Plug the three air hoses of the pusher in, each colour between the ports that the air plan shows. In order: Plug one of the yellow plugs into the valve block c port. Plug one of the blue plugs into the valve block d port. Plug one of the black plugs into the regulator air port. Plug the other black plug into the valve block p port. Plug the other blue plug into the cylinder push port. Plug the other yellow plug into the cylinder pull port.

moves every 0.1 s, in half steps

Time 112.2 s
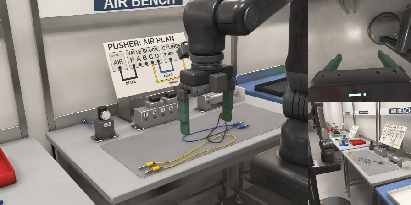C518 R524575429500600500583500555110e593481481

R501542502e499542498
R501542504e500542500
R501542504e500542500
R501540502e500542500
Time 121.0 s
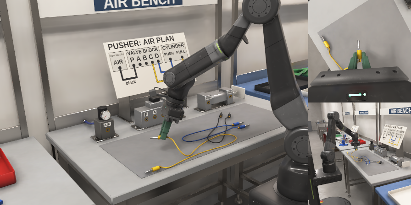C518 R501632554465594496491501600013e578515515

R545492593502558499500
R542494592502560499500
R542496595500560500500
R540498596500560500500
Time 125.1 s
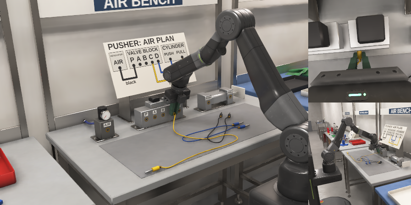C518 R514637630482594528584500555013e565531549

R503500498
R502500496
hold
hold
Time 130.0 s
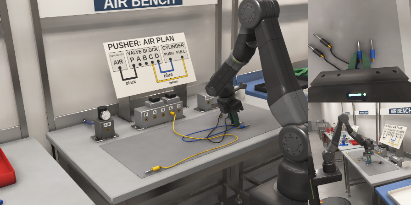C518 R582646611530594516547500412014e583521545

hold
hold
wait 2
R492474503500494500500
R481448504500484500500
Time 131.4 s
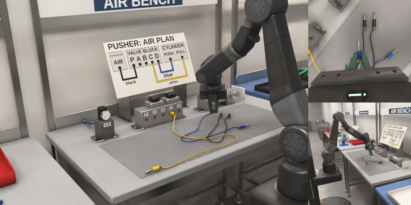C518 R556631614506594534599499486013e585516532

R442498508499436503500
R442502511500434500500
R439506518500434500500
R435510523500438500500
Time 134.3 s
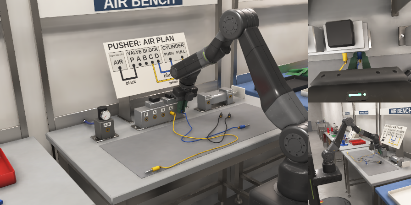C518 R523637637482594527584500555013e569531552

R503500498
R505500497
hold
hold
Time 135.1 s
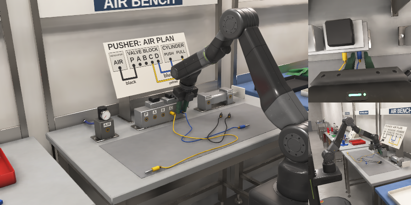C518 R523637637482594528584500555026e569530552

hold
hold
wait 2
R514476493501502502500
R533454487501508502500
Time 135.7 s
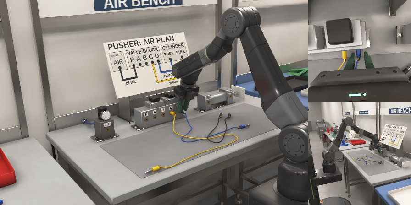C518 R525634636482594529584500554026e570529550

R564450490500522500500
R587462498500538500500
R598480508500550500500
R598496512500556500500
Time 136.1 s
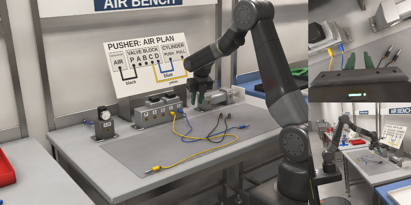C518 R544627636491594533597500525026e579523545

R598510515500558500500
R595516514500554500500
R586524511500546500500
R575528509501536497500
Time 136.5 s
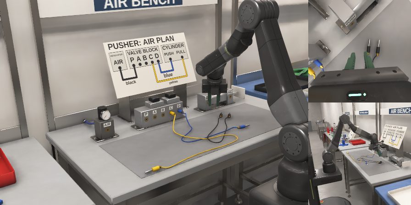C518 R562631639502594534600501491026e584523548

R556528507501524497500
R538524503500512500500
R519514499
hold
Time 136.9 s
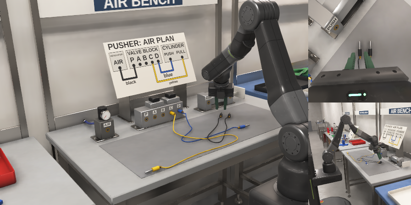C518 R571636640507594533598500479026e585524551

hold
hold
R500508500502504499500
R501520502502508499500
R501528502500508500500
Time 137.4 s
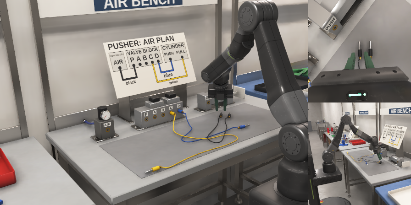C518 R571638641508594533597500476026e584525552

R502528499500506500500
R502524499
R502520499
R502516499
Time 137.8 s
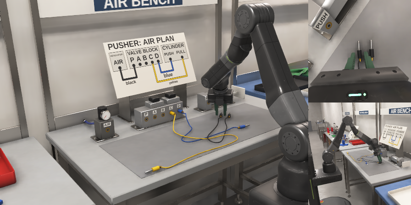C518 R571644641509594533596500474026e582527555

R500512500
hold
R501500497
R501498497500500500474
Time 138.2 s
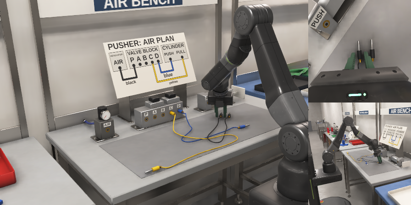C518 R571646641509594533597500474026e582528556

hold
hold
hold
hold
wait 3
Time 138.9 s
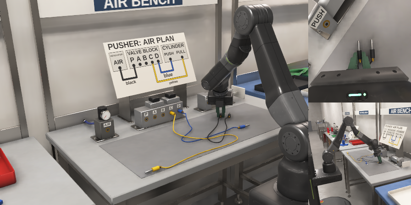C518 R571646641509594533597500474013e582528556

R489476491
R469456480500498500500
R441450461500492500500
R419456446500486500500
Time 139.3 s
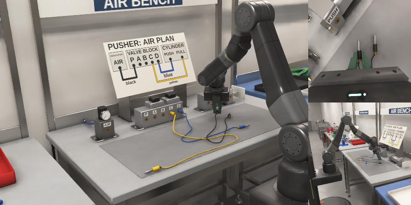C518 R564639637508594533597500476013e581525550

R405466437500482500500
R402476432500480500500
R401482430498478501500
R401484430498476501500
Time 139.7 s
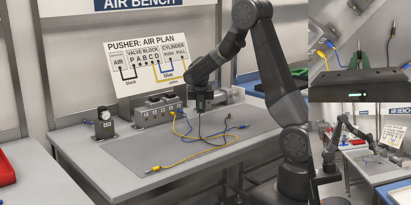C518 R542633622504594534600499491013e576521539

R402488432500474500500
R401490430500472500500
R401492430499472503500
R401494430499472503500
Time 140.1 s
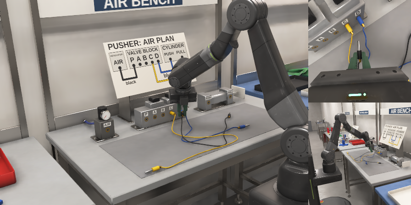C518 R520631607497594535599499511013e570521531

R402496432498470501500
R400498433498470501500
R398498434498472501500
R397500435500474500500
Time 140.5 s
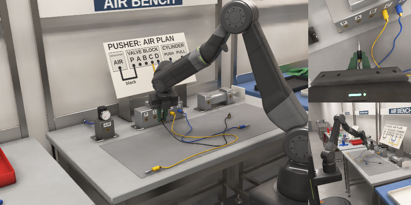C518 R497630592489594532594499533013e562523526

R396504438500476500500
R396506441498478501500
R393508447499480503500
R393512455499482503500
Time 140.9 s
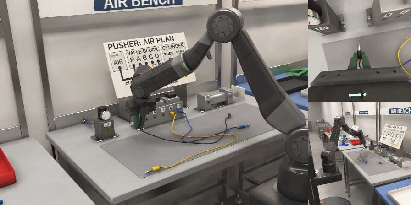C518 R474632580484594530588499548013e551529522

R404516467500486500500
R419516481500492500500
R441514495499496503500
R461512507
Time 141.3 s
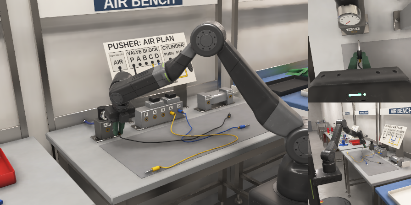C518 R455636575482594529584499554013e539538521

R483506507
hold
hold
hold
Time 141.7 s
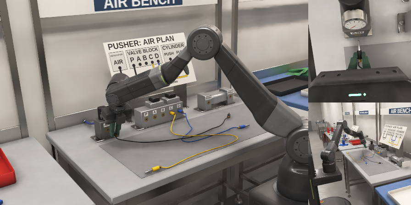C518 R452637576481594529584500555013e537540522

hold
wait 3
R500498507
R495500513
R493500515
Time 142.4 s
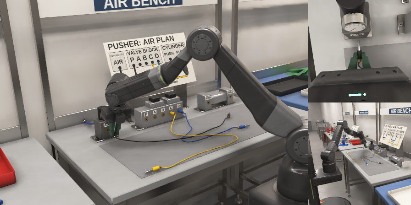C518 R452637577481594528584500555013e536541523

R492498513
R492496513
R493498515
R493498517
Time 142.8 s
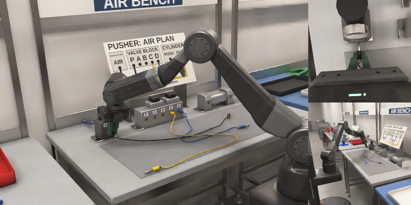C518 R449637580481594529584500555013e534543525

R491498518
R490498521
R487500524
R489500522
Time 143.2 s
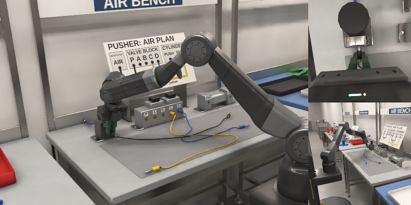C518 R447637583482594528584500555013e532546527

R487500524
R491500518
R495500513
hold
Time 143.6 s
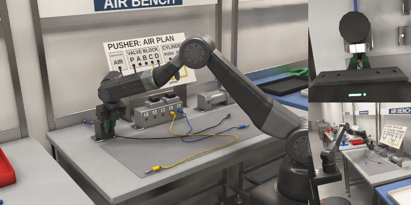C518 R446637585482594528584500555013e531548528

hold
R499500506
R504500499
R506500498
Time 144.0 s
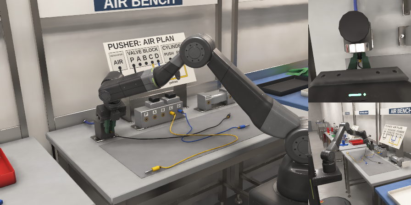C518 R446637585481594528583500555013e532547528

hold
hold
R504498499502500499513
hold
hold
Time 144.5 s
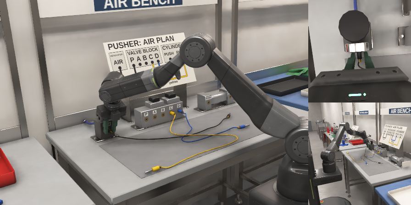C518 R446637586481594529583500555026e532547527

hold
hold
hold
R522478500500502500500
R546460503
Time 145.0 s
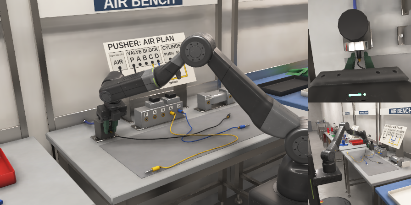C518 R447637585482594529583499555026e533545527

R579454516498508501500
R604466530498514501500
R616476541500516500500
R620484543502518499500
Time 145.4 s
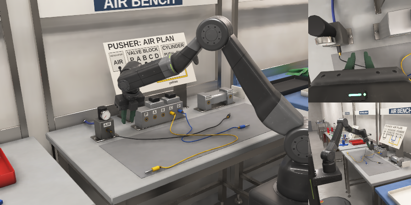C518 R465629590483594530587500549026e547533528

R618490545500522500500
R618494547500524500500
R619496549499526498500
R619496549499528498500
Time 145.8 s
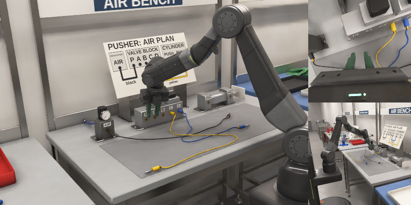C518 R494627602489594532595500531026e560525530

R618498547502528499500
R616502548502528499500
R617504550500528500500
R617504550500528500500
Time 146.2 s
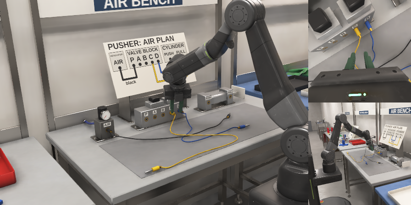C518 R517628611495594534599500513026e571521534

R616504548502526499500
R616506548501526497500
R616508548499526498500
R615510550500524500500
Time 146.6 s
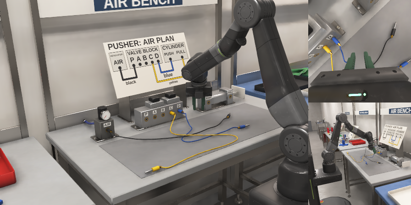C518 R545629624503594533599500490026e579520538

R616514548502522499500
R612516546502520499500
R602518542500516500500
R587518535500512500500
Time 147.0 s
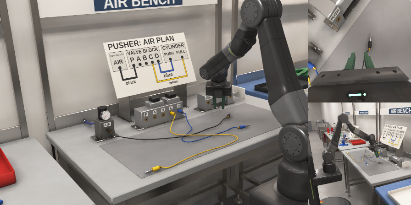C518 R570633634508594532597500475026e586521546

R564514526
R543510516502504499500
R522506507
R507500500
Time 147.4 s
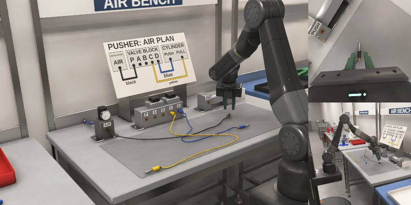C518 R580636638509594532596500472026e589522550

hold
hold
hold
hold
R499500498
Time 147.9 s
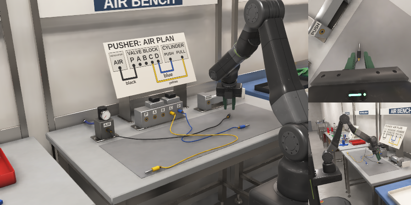C518 R580636638510594532596500472026e589522549

R498500497
hold
hold
hold
R498508497500506500500
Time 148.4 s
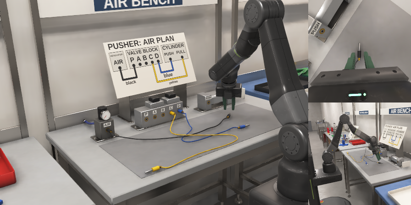C518 R580636638510594532596500471026e589522549

R497518495500514500500
R497524495500516500500
R498526494502516499500
R499526496502510499500
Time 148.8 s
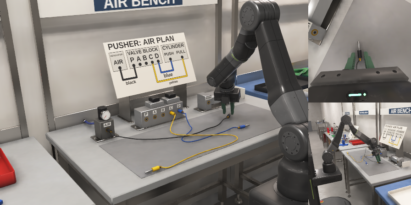C518 R579642637514594531592500460026e586524552

R501524497500504500500
R502518499
R500512500
R499506498
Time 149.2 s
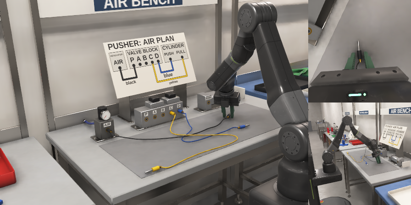C518 R579646637514594531591500460026e585526555

hold
hold
R501498497500500500474
hold
hold
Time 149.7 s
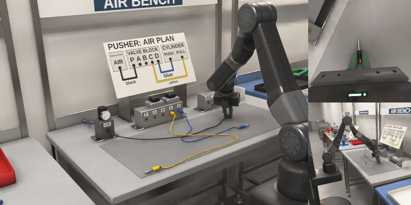C518 R579646637514594531591500460013e585526555

hold
hold
hold
R488474494500498500500
R473450485500494500500
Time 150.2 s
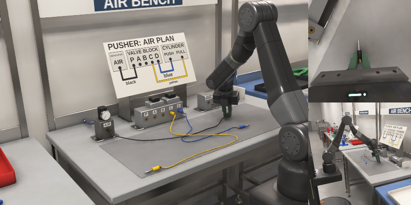C518 R578644637514594531592500460013e585526554

R441444468500484500500
R415450452500474500500
R401462442500466500500
R399474438498460501500
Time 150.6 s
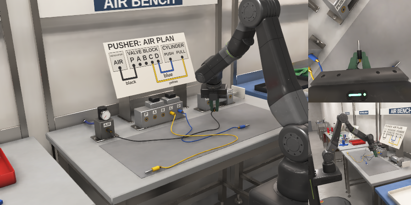C518 R558633626507594534598499481013e583520542

R399482438498458501500
R399488439499456503500
R399490439501452502500
R397494440500452500500
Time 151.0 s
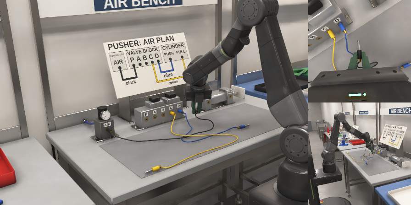C518 R536630613495594534599499516013e579518533

R394498442498454501500
R392502446498456501500
R389508453498460501500
R388512461498464501500
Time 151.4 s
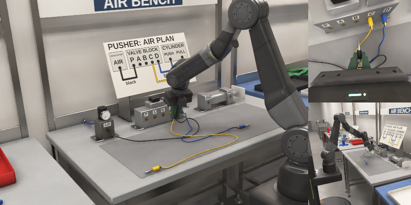C518 R511631602485594530589499546013e571520530

R397518474498474501500
R410522489501484502500
R435520504501492502500
R460514513
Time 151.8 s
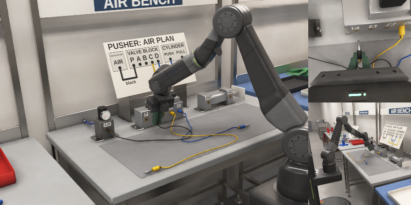C518 R494636600482594529584499555013e560526532

R482506510
R497502502
hold
hold
hold
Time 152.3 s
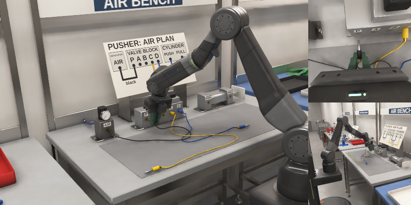C518 R492637601482594529584500555013e558528533

hold
R503498501
R504498502
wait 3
R497500507
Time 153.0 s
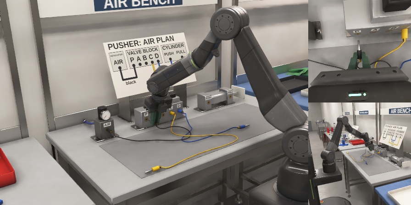C518 R492637601482594529584500555013e558528533

R493500515
R491500516
R492500513
R494498512
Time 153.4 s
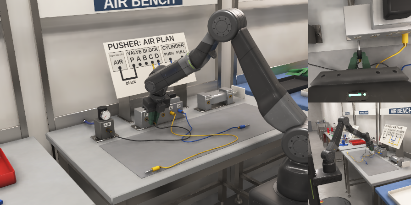C518 R490637605482594528584500555013e556530535

R493498515
R493498517
R489498520
R489498520
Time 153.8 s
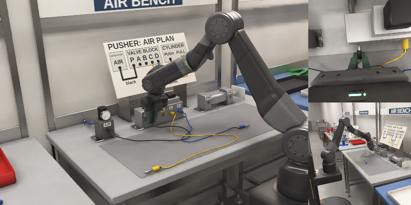C518 R488637608482594528584500555013e554532537

R489498522
R489498520
R488498521
R490500517
